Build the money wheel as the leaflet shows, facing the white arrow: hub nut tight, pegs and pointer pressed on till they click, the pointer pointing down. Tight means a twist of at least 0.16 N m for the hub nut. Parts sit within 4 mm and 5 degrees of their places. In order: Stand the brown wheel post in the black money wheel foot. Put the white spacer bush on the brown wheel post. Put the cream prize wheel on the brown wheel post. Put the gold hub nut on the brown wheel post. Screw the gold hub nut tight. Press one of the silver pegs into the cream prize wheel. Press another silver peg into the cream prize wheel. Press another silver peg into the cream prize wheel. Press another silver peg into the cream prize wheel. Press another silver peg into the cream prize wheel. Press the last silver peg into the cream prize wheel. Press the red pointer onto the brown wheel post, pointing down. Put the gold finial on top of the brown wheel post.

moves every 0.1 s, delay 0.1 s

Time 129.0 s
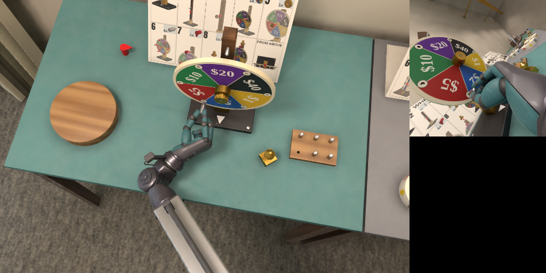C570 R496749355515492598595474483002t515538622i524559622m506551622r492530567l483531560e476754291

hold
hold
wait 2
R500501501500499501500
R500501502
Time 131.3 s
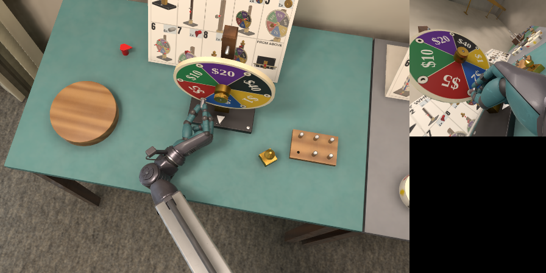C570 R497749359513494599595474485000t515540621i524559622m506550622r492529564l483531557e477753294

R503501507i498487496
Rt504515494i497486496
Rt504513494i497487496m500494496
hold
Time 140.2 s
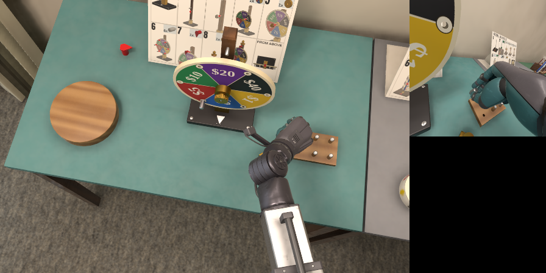C570 R554750345502589546582473550004t516539622i523560622m507557623r492529566l483531558e539710283

R475497498517508503500r499501499l501500501
R475497498517507503500l501500502
R476499497517506503500m500497499
R478500497517506503500
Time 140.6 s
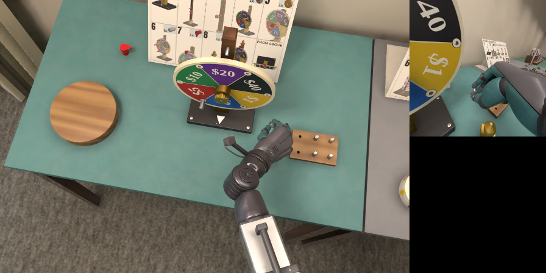C570 R543748344504574567588466532004t515539622i524560622m506556622r492529566l483531558e526715277

R478500498518506503500r500500499
R478499499518506503500
R480500499517506503500t500506498i500498499m500496498
R483502500518506503500t500505499l500500501
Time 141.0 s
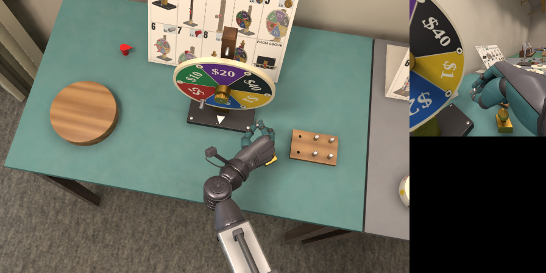C570 R533746344509554584592463514004t515539621i524560622m506557623r492529566l483531559e515724274

R484503501518505503500t500506498
R485503502518505503500t500507498i499497500m500496498r499500498
R488503503518505502500t500504499i499498500m500497499
R491503506518504502500r500500499l501500501
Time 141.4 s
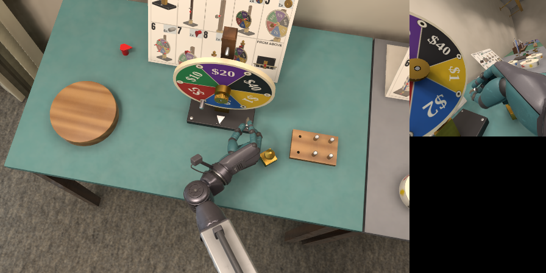C570 R526747344514530594594466497004t515539622i524560622m506556622r492529566l483531559e506734275

R494504508517504502500t500505498
R497503509516504502500t499505498l501500502
R499503508513503502500
R500503507510502502500
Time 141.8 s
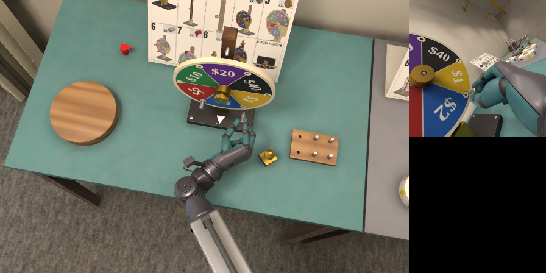C570 R523747348520504598594472482004t515539622i523560622m506556623r492529566l483531559e499746282

R500501504506501501500
hold
hold
hold
hold
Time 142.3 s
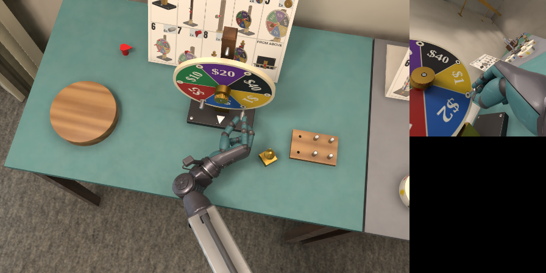C570 R523747348520499598594474480004t515539622i523560622m506556623r492529566l483531560e498748284

R502501503501498500500
R502502504502497500500
R502501504502497499500
R501501503502498499500
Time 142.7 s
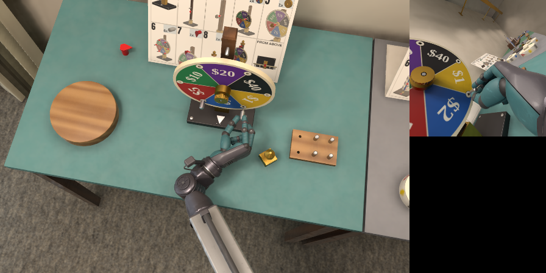C570 R523747349518497598595474482004t515539622i523560622m506556623r492529566l483531560e499749284

hold
hold
R501500500500499501500
hold
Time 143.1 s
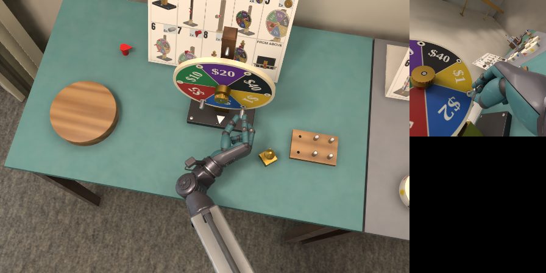C570 R523748350516495599595474483004t515539622i523560622m506556623r492529566l483531560e500750285

R501500501500500500500
R501500501
hold
hold
R501499502500501500500
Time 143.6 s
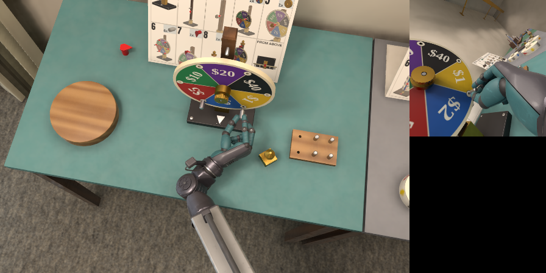C570 R523748350516495599595474483004t515539622i523560622m506556623r492529566l483531560e500750284

R501499503
R501500504
R501500505
R501499505
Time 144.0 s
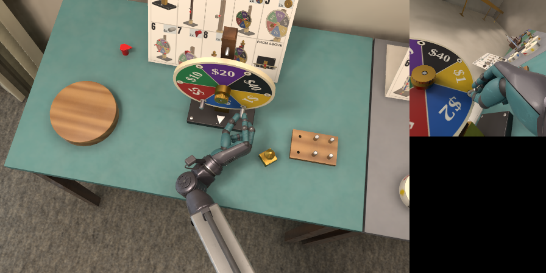C570 R523747351517495598595474483004t515539622i523560622m506556623r492529566l483531560e500750286

hold
R502500502
hold
hold
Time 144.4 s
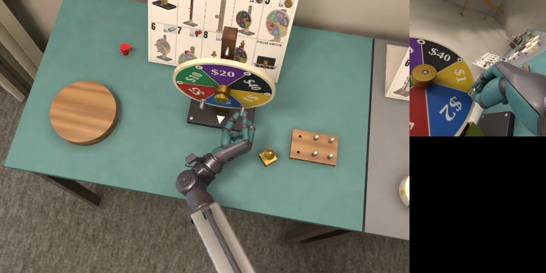C570 R523747352517495598595474483004t515539622i523560622m506556623r492529566l483531560e500750287

Rt500506498m500496498r499500500
Rt501510496i500496499m500494497r499500498l501500500
R501500502i500495499r500500497l501500499
R502500504t501511496i499495499m499493497l501500498
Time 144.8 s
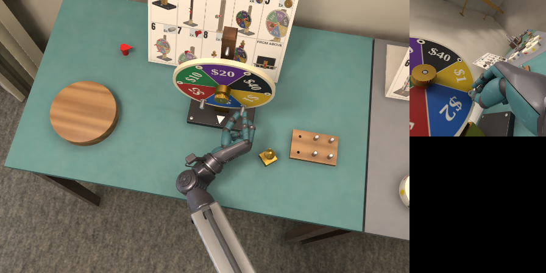C570 R523747352517495598595474483004t515539622i524560622m506556622r492529566l483531559e500750287

R503500505499499500500r500500497
R503500506498499501500
R503500506498499501500t501511496i499494499
R503500507499499500500t501513495i499493498m500497499
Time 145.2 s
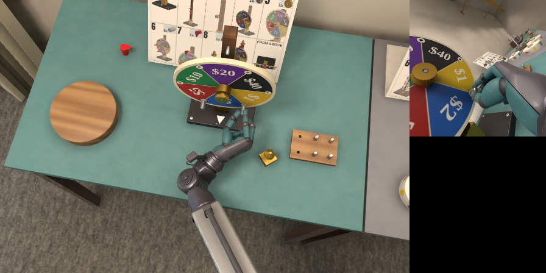C570 R524747353516497599595474484001t515540621i524560622m505552621r492529564l483530557e500749287

R503500507t501514494i499492498
R503500506t501514494i498490497
R503500505i497487496
Rt502512495
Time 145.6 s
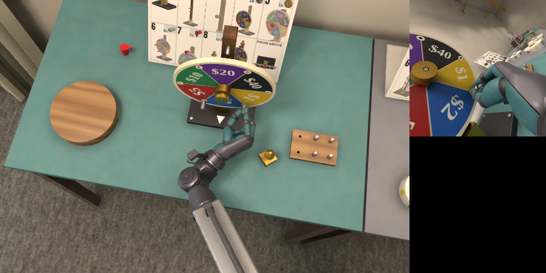C570 R524747355515497599595474485000t515543620i525561623m505550620r492529564l483530557e501749288

hold
hold
R502501505t502514494i497486496m500498499
R502500506
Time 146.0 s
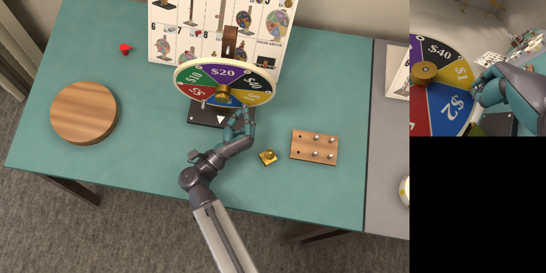C570 R524747355515497599595474485000t515543620i524560622m505550620r492529564l483530557e501749289

R502500507
R502501507t503517492i497490497m500495498
R502501507
hold
